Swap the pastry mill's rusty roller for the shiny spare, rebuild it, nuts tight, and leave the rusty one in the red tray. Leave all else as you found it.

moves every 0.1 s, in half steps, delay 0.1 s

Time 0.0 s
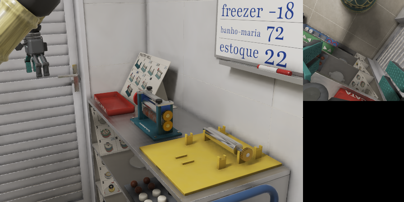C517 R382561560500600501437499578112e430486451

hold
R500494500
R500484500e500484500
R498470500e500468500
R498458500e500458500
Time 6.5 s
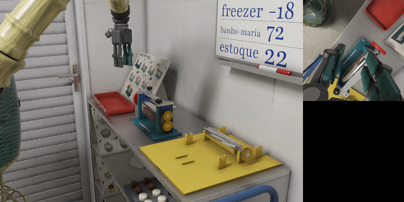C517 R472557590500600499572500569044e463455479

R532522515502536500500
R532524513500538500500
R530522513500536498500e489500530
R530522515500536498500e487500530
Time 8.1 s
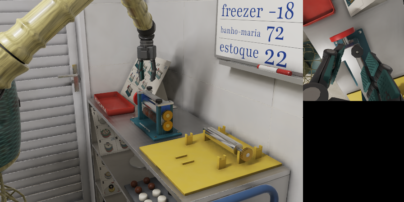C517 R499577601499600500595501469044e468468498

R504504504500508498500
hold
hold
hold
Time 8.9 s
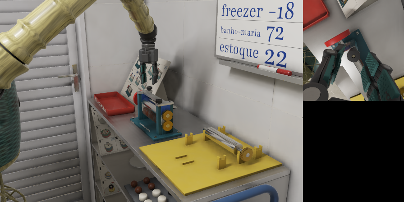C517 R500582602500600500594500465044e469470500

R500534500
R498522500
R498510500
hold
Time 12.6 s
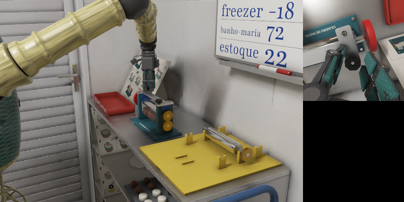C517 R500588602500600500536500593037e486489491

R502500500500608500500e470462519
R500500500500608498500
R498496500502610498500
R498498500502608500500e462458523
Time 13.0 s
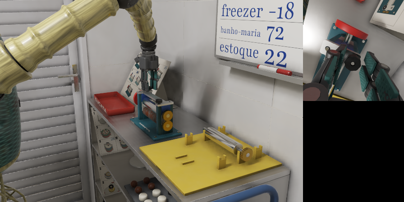C517 R500588602500600500593500537037e479481495

R500500498500608500500
R502498500500608498500
R500498500500610498500e451462535
R500498500500608500500
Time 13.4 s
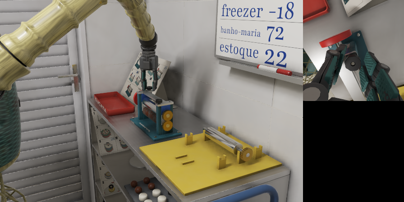C517 R500588602500600500590500457037e469472502

R500498500500610500500e445466539
R500500500500610498500
R500498500500610498500
R500498500500608498500e441476543
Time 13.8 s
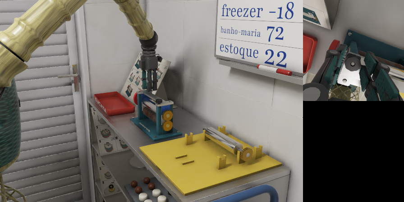C517 R500588602500600500538500407037e460467508

R500500498500606500500
R500500500500602500500e474490522
R500500500500600498500e496498504
R500500498500598498500e500500500
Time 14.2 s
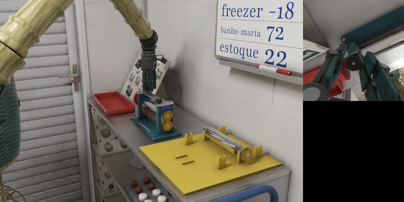C517 R500588602500600500452500412037e451463515

R500500500500586500500e502502498
R498498502500560500500e508502494
R498500502500536500477e512504490
R500500498500516500500e512504490
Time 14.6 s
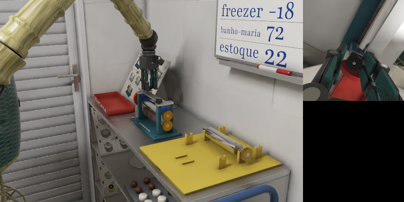C517 R500588602500600500417500445033e452464514

R500500498500506500500
Re506502496
hold
hold
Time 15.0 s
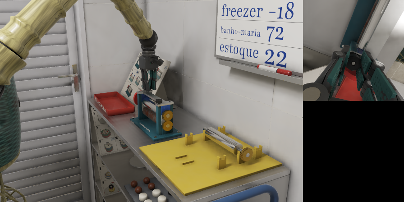C517 R500588602500600500415500447023e454464513

hold
hold
R502500500500454500500
R502500500500406500500
R502500500500390502500
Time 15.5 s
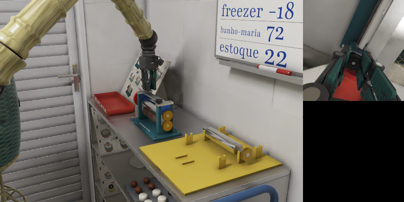C517 R500588602500600500430500429023e459466509

R500500500500390502500
R500500502500390502500e573548447
R500500502500390502500
R500500502500390502500
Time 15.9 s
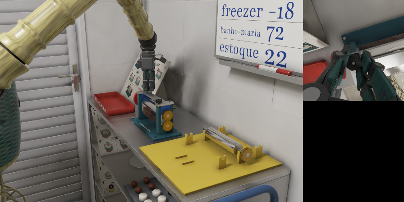C517 R500588602501600500505500400023e473475499

R500500502498390502500
R500500502498390502500
R500500502498388502500
R500500502498388502500e534542481
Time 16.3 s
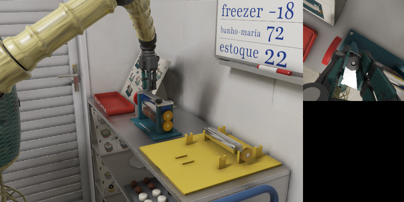C517 R500588602501600500577499436023e482484492

R500500502500390502500
R498498502500390502500
R498498502500390502500
R498498502500392502500e520534490
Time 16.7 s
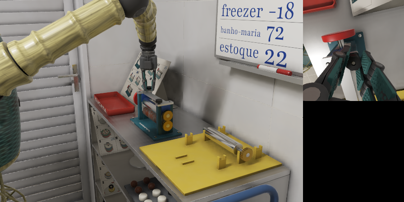C517 R500588602501600500599499513023e489493488

R498498504498392502500
R498498504498394502500
R498498504500394502500
R498498504500394502500
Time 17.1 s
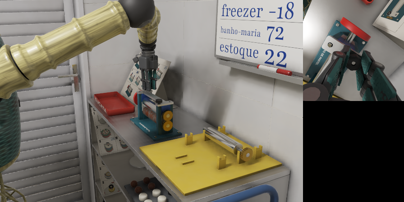C517 R500588602501600500560499580023e493500486

R498498504498394502500
R498498504498398502500e506514500
R498498504498406502500
R498498504500434500500
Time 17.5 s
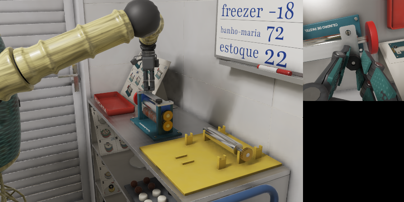C517 R500588601500600500487500599023e495505485

R498498504500472500515
R498498504500494500514
hold
hold
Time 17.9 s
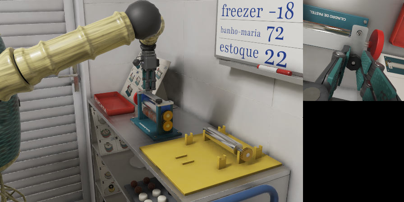C517 R500588601500600500467500594023e496506484

hold
hold
hold
R500500500500532500500
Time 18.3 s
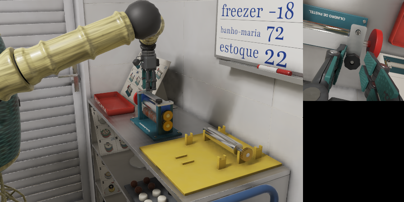C517 R500587602500600500467500594037e496506485

R500500500500574500500
R498500500500598500500e484468510
R498500500500604500500
R500498500500602500500
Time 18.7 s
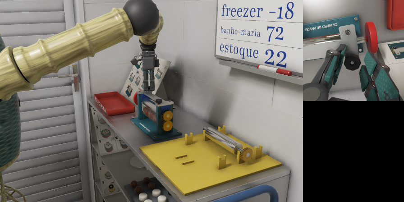C517 R500588602500600500522500597037e493500487

R502498500500604500500
R500500500500606500500
R498500500500606498500e476460514
R498498500500608498500
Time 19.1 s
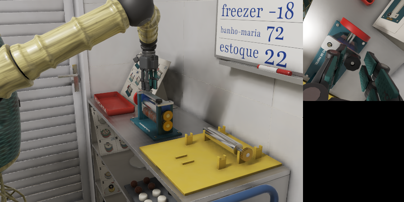C517 R500588602500600500585500552037e488493489

R500498498500608500500
R502500498500610500500e470458517
R502498500500610498500
R498498500500608498500
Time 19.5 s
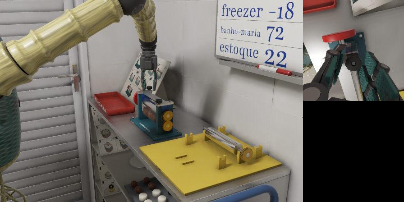C517 R500588602500600500596500472037e482484493

R498498500500608498500
R502498500500610498500e460458527
R500500500500610500500
R498500500502608500500e453462531
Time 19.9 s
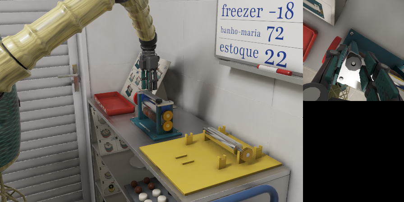C517 R500588602500600500545500411037e474476499

R500498500500608498500
R500498498500610498500
R500498500500610498500
R500500500500608498500e445470543
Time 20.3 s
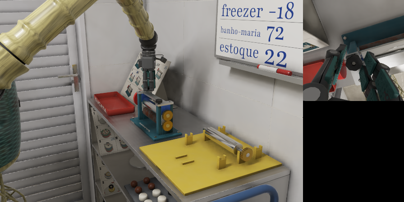C517 R500588602500600500464500407037e463468506

R500500500500608500500
R500498500500592500500
R500498500500560500500e482492514
R500498500500532498477e504500496
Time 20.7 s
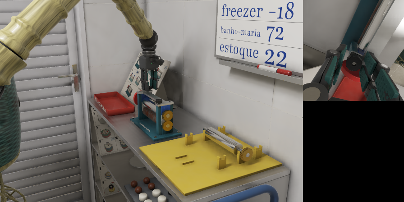C517 R500588602500600500411500454037e454464513

R500500498500514500500
R500500498500506500500e510506492
hold
hold
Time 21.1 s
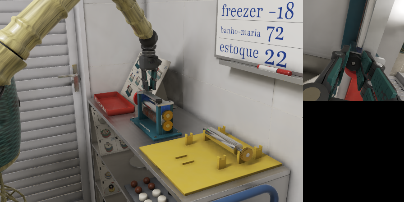C517 R500588602500600500407500464024e456465511

hold
hold
hold
R502500502500452500500
R502500502500406500500
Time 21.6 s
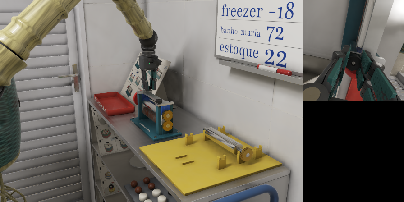C517 R500588602500600500408500460023e458466510

R502500500500390502500
R500500502500388502500e575546445
R500500502500388502500
R500500502500388504500
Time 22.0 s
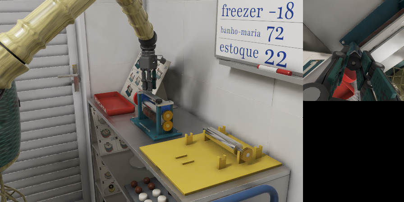C517 R500587602501600499465500406023e472474500

R500500502500388504500
R500500502500388502500
R498500502500388502500
R498500502500388502500
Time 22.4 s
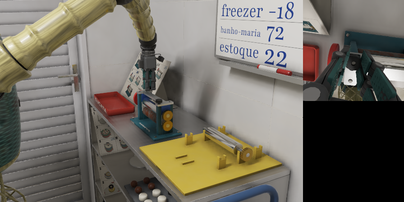C517 R500587602501600500546500411023e482483493

R498500502500388502500
R498500502500388502500
R498498502498388502500e524538486
R498498502498390502500
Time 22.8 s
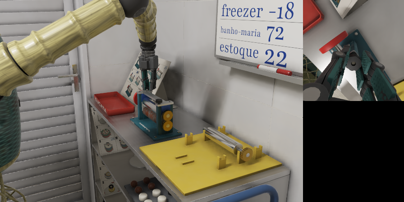C517 R500587602501600500597499474023e488492489

R498498502500392502500
R498498502500394502500
R498498502500396502500
R498498504500394502500
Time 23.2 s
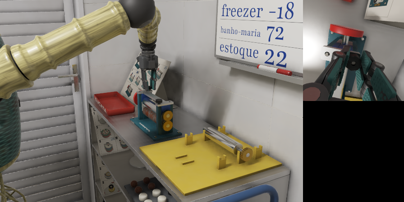C517 R500587602501600500585499552023e493500486

R498498504500394502500
R498498504498394502500
R498498504498394502500
R498498504498394502500
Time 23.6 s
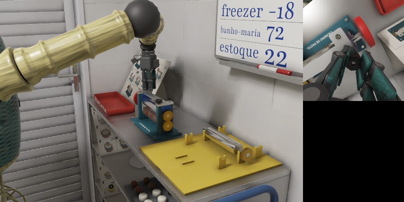C517 R500587601501600500523500597023e496507484

R498498504500410502500e502506502
R498498504500438502500
R498498504500464500500
R498498504500486500515
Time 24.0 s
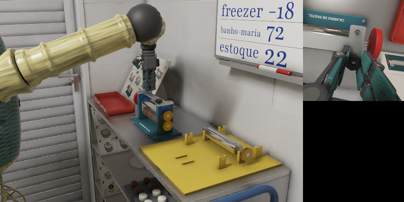C517 R500587601500600500466500594023e497509484

R498498504500496500514
hold
hold
hold
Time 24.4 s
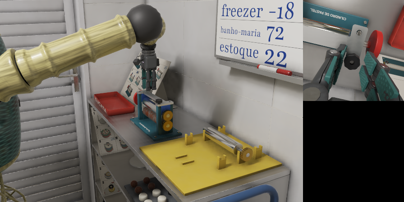C517 R500587602500600500463500593037e497509484

R500500500500528500500
R500500500500570500500
R498500500500596500500
R500498500500604498500e484464510
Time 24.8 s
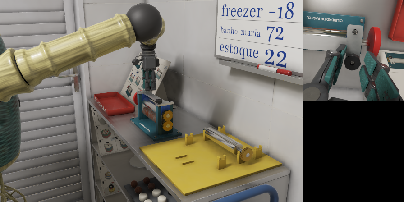C517 R500587602500600500496500600037e495506485

R500498500500604498500
R500498500500604500500
R500500500500604500500
R500500500500604500500
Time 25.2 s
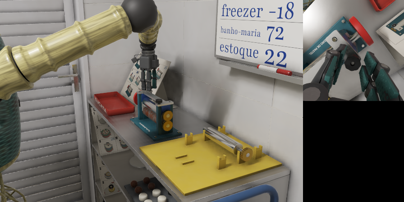C517 R500587602500600500561500579037e493500486

R498498500500604500500e478462512
R500498500500606498500
R500498500500608498500
R500500498500610498500
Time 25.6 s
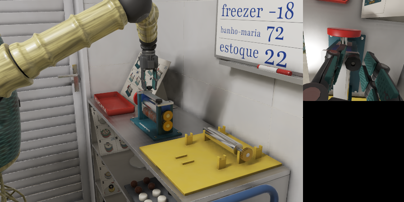C517 R500587602500600500599500512037e488492489

R500500500502610498500
R500498500502610500500e468458519
R500498500500608500500
R500498500500608498500
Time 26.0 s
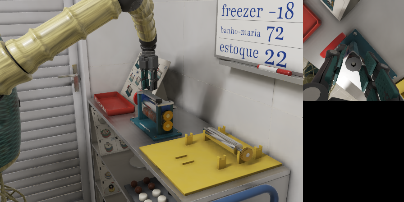C517 R500587602500600500568500427037e480482494

R500500500500608498500
R500500498500608500500
R500498498500610500500e453460533
R500498500500610498500
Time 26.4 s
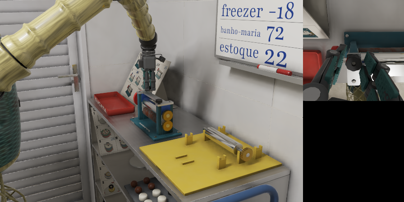C517 R500588602500600500503500400037e474476498

R498498502500608498500
R498500500500608500500
R502498498500600500500
R502498498500574498500e480490514
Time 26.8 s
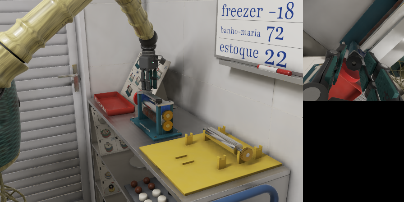C517 R500587602500600500428500431037e463468506

R500498500500546498477e508504494
R498500500500522500500e518510488
R500500500500508500500
hold
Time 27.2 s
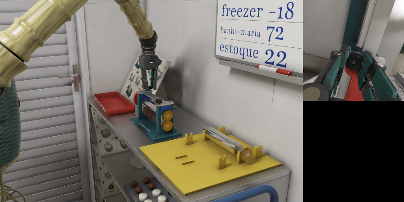C517 R500587602500600500407500464024e462467507

hold
hold
hold
R500500502500452500500e536522475
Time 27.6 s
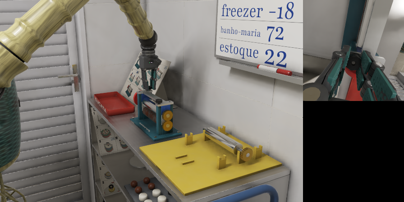C517 R500587602500600500406500465023e462468506

R500500502500406502500e573548447
R500500502500390502500
R500500502500388502500
R500500502500388502500
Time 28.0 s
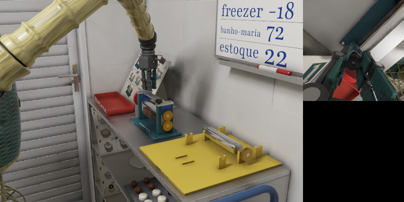C517 R500587602501600500455500411023e475476497

R500500502500388504500
R500500502500390504500
R498500502500390502500
R498500502500396502500e524532486
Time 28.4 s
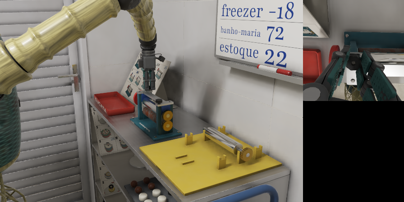C517 R500587602501600500525500403023e482484493

R498500502498402502500
R498500502500402502500e520530490
R498500502500396502500
R498500502500392502500
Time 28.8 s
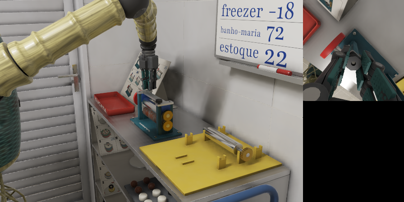C517 R500587602500600500590500456023e488492489

R498500502500394502500
R498500504500394502500
R498500504498394502500
R498500504500396502500
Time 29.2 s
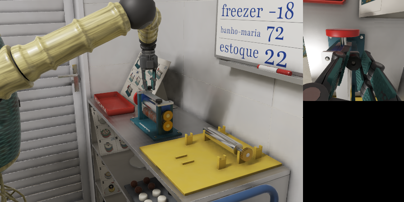C517 R500587602500600500594500533023e493500486

R498500504500394502500
R498500504500394502500
R498500504500396502500
R498500504500394502500
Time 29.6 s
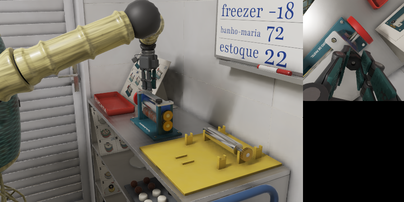C517 R500587601501600500543500590023e496507484

R498500504498394502500
R498500504498398502500
R498498504500414502500
R498498504500432500500
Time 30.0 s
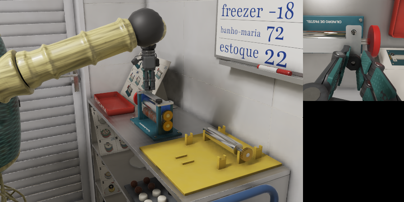C517 R500587601500600500471500596023e498512483

R498498504500462500500
R498500506500488500514
hold
R498498504500500500500
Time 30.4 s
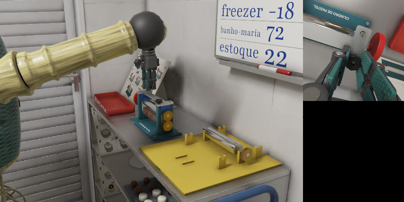C517 R500587602500600500455500590038e498513484

hold
R500500498500510500500
R500500500500548500500
R500500502500586500500
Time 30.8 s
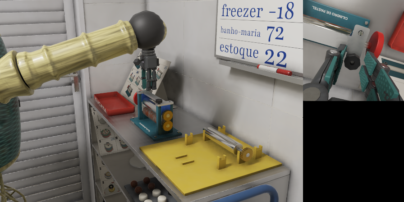C517 R500587602500600500469500595037e498512484

R498500502500602500500
R498500500500604500500
R500498498500604500500
R500500498500606500500e486466506
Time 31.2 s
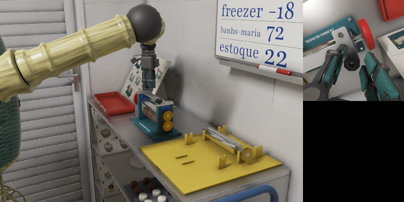C517 R500587602500600500545501589037e496507485

R500498500502604498500
R500498500500604498500
R498498500500604500500
R500500500500604500500
